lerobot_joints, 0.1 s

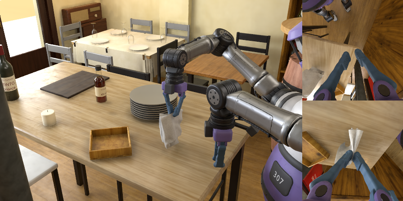R joints -40 133 55 98 126 -83 -4, 477 -262 151, 6 14 -99, -71 70 6, 2. L joints 127 21 -101 94 -56 91 -125, 428 67 163, 0 0 -100, 26 97 0, 14. Torso joints 283. Camera 738 740 711, -16 -88 -44, -98 19 -3
{"right_j1.pos": -40.3, "right_j2.pos": 133.2, "right_j3.pos": 55.0, "right_j4.pos": 98.2, "right_j5.pos": 125.8, "right_j6.pos": -82.7, "right_j7.pos": -4.2, "right_grip.pos": 2, "left_j1.pos": 127.0, "left_j2.pos": 21.3, "left_j3.pos": -101.1, "left_j4.pos": 94.5, "left_j5.pos": -55.6, "left_j6.pos": 91.0, "left_j7.pos": -125.1, "left_grip.pos": 14, "t1.pos": 282.6}

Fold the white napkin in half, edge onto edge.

{"right_j1.pos": -39.8, "right_j2.pos": 137.8, "right_j3.pos": 54.8, "right_j4.pos": 94.7, "right_j5.pos": 122.5, "right_j6.pos": -87.8, "right_j7.pos": -4.2, "right_grip.pos": 5, "left_j1.pos": 127.1, "left_j2.pos": 21.3, "left_j3.pos": -101.1, "left_j4.pos": 94.3, "left_j5.pos": -55.5, "left_j6.pos": 91.2, "left_j7.pos": -125.2, "left_grip.pos": 14, "t1.pos": 281.1}
